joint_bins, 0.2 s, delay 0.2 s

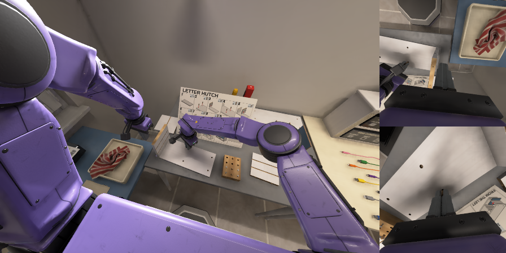R joints 93 -11 60 66 85 75 -92, 469 112 52, 0 0 -100, 59 81 0, 6. L joints 163 -8 -12 130 30 -41 -20, 387 295 208, 1 0 -100, 11 99 1, 0. Torso joints 789. Base. Head 14 52. Camera 123 18 698, 60 15 -79, 24 -97 0

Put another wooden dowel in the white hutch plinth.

128 128 128 128 128 128 128 0 128 128 128 128 128 128 128 0 128 128 128 128 128 128
